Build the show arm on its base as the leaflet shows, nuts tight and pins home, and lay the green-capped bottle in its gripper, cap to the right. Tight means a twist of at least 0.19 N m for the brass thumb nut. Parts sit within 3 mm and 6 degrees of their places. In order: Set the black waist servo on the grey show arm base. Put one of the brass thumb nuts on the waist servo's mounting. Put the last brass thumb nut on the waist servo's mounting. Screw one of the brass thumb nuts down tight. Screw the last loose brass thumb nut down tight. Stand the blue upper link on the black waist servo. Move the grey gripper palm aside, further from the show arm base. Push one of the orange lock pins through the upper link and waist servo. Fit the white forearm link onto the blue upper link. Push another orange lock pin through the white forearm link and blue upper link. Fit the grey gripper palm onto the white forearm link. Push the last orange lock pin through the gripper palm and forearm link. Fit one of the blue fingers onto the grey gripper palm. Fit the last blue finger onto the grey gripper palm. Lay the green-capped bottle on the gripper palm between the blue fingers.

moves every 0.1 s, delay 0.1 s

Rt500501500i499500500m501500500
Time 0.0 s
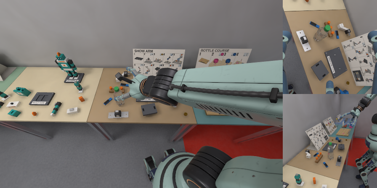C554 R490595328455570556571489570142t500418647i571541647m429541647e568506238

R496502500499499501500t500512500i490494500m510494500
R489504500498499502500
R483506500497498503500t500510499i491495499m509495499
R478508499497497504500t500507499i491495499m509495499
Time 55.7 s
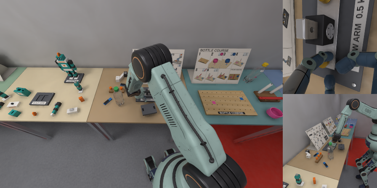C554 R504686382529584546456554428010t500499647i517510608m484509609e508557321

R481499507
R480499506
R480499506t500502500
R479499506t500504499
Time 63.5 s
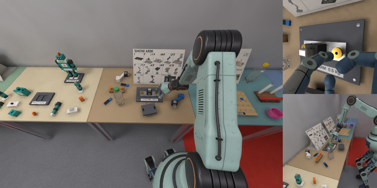C554 R534677385450579536564562455009t500500646i517510608m484509609e558549328

R510517498
R503512501
R498506501
R488502496
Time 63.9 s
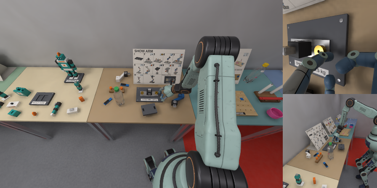C554 R540685383450579536564562454009t500500646i517510608m484509609e562555331

R478501492
R473500496
R472501502
R481501511
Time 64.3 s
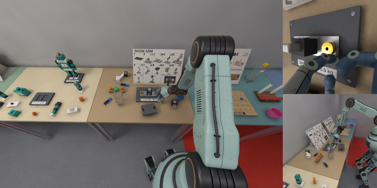C554 R533685381450579536564562454013t500506643i517510608m484509609e557554331

R494500516t500494504
R509500515t500499501
R520500511
R525500504
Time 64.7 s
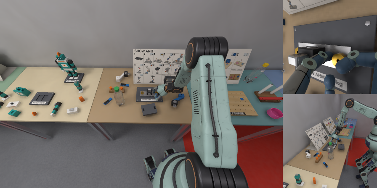C555 R529685386450579536564562454010t500499647i517510608m484509609e555556332

R526500497t500505497
R518499489t500507496
R506499484t500508496
R491499485t500506497
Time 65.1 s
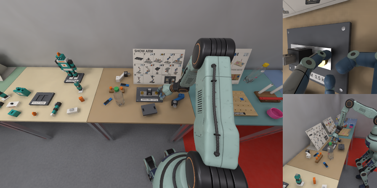C555 R538686387450579536564562454013t500495649i517510608m484509609e561556331

R480500487
R474501494t500501500
R474501502
R481501510t500496503
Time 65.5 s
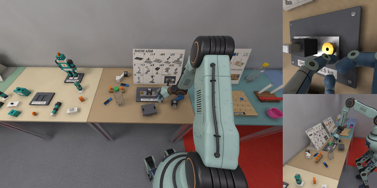C554 R533685382450579536564562454014t500508642i517510608m484509609e557554331

R493500516t500495503
R508500514t500495502
R520500511
R526500505
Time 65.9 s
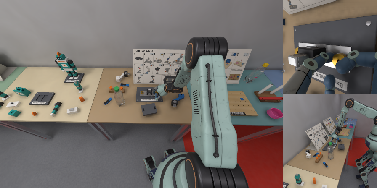C555 R528685386450579536564562454011t500502646i517510608m484509609e555556332

R527500498
R519500489t500506497
R507500483t500507496
R491499484t500505497
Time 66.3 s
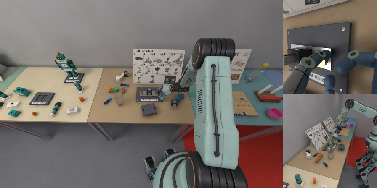C555 R539686386450579536564562454012t500497648i517510608m484509609e561556331

R479500487t500504498
R474500495
R473501502t500498502
R481501511t500494504
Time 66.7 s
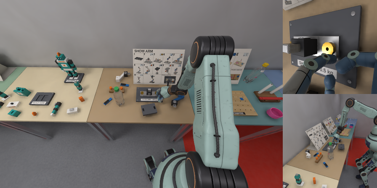C554 R534685382450579536564562454013t500506643i517510608m484509609e557554331

R493501516t500494504
R509500514
R520500511
R525500505
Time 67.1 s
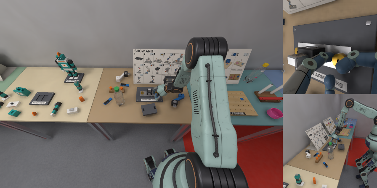C555 R530686387450579536564562454009t500500647i517510608m484509609e555556332

R526500497
R519500489
R507500483t500508496
R492499485t500505497
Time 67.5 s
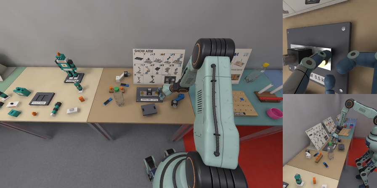C555 R539686386450579536564562454011t500498648i517510608m484509609e561556332

R480500487
R474500494t500499500
R473501502
R481501511
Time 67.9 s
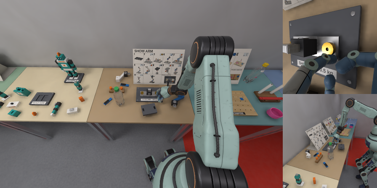C554 R534686382450579536564562454014t500507643i517510608m484509609e557554331

R493500516t500494504
R509500514
R520500510
R525500505
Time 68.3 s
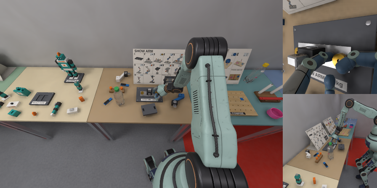C555 R528686386450579536564562454010t500500646i517510608m484509609e555556332

R526500498t500505497
R519500489t500507496
R507500483t500508496
R491499485t500506497
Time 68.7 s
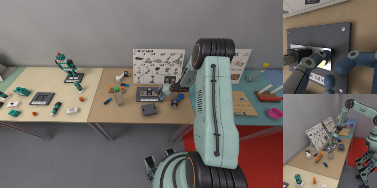C555 R538686387450579536564562454013t500495649i517510608m484509609e561557331

R480500487
R474500494t500500501
R474501502t500496503
R482501511t500495503
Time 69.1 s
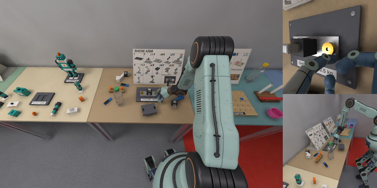C554 R533686381450579536564562454014t500507642i517510608m484509609e557554331

R493501516t500495503
R508500514t500496502
R520500510
R525500505
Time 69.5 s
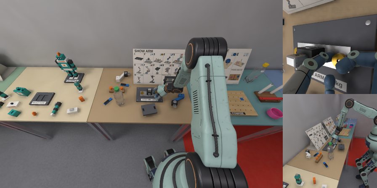C555 R530686386450579536564562454009t500500647i517510608m484509609e555556332

R526500498
R518499489
R509499484t500508496
R502499489t500506497
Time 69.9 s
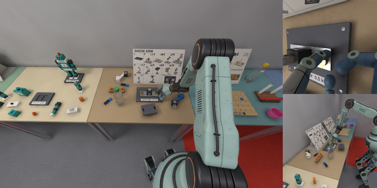C555 R538686387450579536564562454013t500494650i517510608m484509609e561557332

Rt500505497
Rt500501500
Rt500498501
R498500499
